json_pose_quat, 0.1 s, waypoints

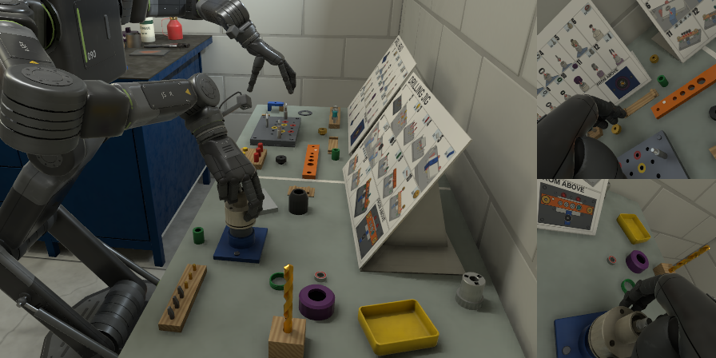R 436 -253 892, 0 0 -100, 75 -67 0, 56, tips 16 9 124, 24 80 125, 6 79 125, -10 43 56, -22 42 51. L 430 271 971, 0 0 -100, -100 0 0, 96, tips 15 12 123, 21 -106 124, 4 -106 125, -13 -107 122, -28 -104 102. Base. Camera 589 -980 1334, -12 88 -46, 99 13 -1
{"right": {"position": [0.436, -0.253, 0.892], "rotation": [0.001, -0.913, -0.408, 0.000], "gripper": 0.056, "thumb": [0.016, 0.009, 0.124], "index": [0.024, 0.080, 0.125], "middle": [0.006, 0.079, 0.125], "ring": [-0.010, 0.043, 0.056], "little": [-0.022, 0.042, 0.051]}, "left": {"position": [0.430, 0.271, 0.971], "rotation": [0.001, 0.707, -0.707, 0.000], "gripper": 0.096, "thumb": [0.015, 0.012, 0.123], "index": [0.021, -0.106, 0.124], "middle": [0.004, -0.106, 0.125], "ring": [-0.013, -0.107, 0.122], "little": [-0.028, -0.104, 0.102]}, "base": [0.000, 0.000, 0.000]}

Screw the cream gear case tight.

{"right": {"rotation": [0.001, -0.819, -0.573, 0.000], "gripper": 0.059, "thumb": [0.015, 0.007, 0.124], "index": [0.024, 0.082, 0.125], "middle": [0.006, 0.081, 0.125], "ring": [-0.010, 0.042, 0.056], "little": [-0.021, 0.041, 0.051]}, "left": {"position": [0.429, 0.271, 0.972], "rotation": [0.000, 0.707, -0.707, -0.001]}, "base": [0.001, 0.000, 0.000]}
